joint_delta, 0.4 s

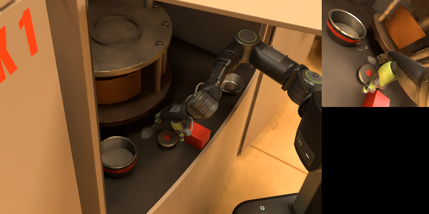R joints 104 62 75 117 -121 -93 99, 493 -205 67, -2 -2 -100, 70 -71 0, 83, tips 16 -2 113, 26 99 110, 6 102 114, -12 46 64, -26 44 58. Torso joints 565. Camera 742 703 1144, -16 -68 -72, -98 19 4

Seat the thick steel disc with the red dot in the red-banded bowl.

R466497460494457544533500t500500500i500502500m500500500r500500499l500501500
